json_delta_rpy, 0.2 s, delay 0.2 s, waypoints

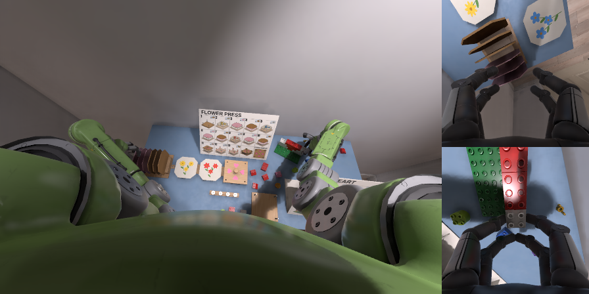R 495 -477 842, 1 0 -100, 90 -44 1, 26, tips 18 -19 146, 18 22 146, -18 5 142, -18 -6 142. L 289 474 991, 0 0 -100, -89 45 0, 58, tips 19 37 146, 18 -37 147, -18 -37 147, -18 37 146. Base. Camera 90 9 1666, 42 4 -91, 11 -99 0

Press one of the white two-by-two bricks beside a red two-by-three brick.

{"right": {"position": {"x": 0.2, "y": -0.6, "z": -2.7}, "rotation": {"roll": -0.2, "pitch": 0.5, "yaw": 0.5}, "grip": 0.24, "thumb": {"thumb_x": 0.0, "thumb_y": -2.6, "thumb_z": 0.2}, "index": {"index_x": 0.0, "index_y": 2.5, "index_z": -0.2}, "middle": {"middle_x": 0.0, "middle_y": 2.9, "middle_z": 0.5}, "ring": {"ring_x": 0.0, "ring_y": -2.9, "ring_z": 0.5}}, "left": {"position": {"x": 1.3, "y": -1.1, "z": 0.4}, "rotation": {"roll": 0.1, "pitch": 0.1, "yaw": 0.0}, "index": {"index_x": 0.0, "index_y": 0.1, "index_z": 0.1}, "middle": {"middle_x": 0.0, "middle_y": 0.1, "middle_z": 0.1}, "ring": {"ring_x": 0.0, "ring_y": 0.3, "ring_z": 0.0}}, "base": {"forward": 0.0, "left": -0.1, "turn_left": 0.0}}
